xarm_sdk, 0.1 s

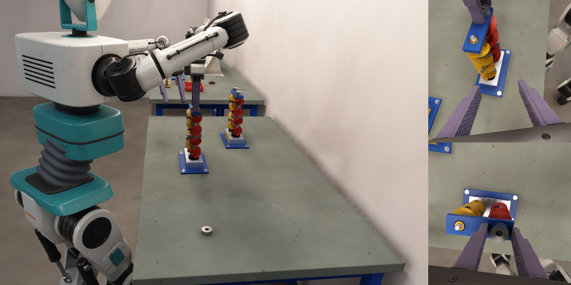R 448 -129 253, -1 1 -100, -71 -70 0, 42. L 509 40 234, -25 -53 -81, -91 42 0, 67. Base. Camera -541 -990 629, 74 57 -37, 62 -78 5
right.set_servo_cartesian([447.8, -128.7, 253.3, 180.0, 0.4, -45.2])
right.set_gripper_position(280)
left.set_servo_cartesian([508.8, 40.4, 234.0, 179.9, -36.1, -114.7])
left.set_gripper_position(442)
base.move(0.0, 0.0, 0.0)

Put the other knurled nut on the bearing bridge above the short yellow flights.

right.set_servo_cartesian([457.1, -137.6, 255.3, 180.0, 0.4, -44.7])
base.move(-0.1, -0.1, 0.0)
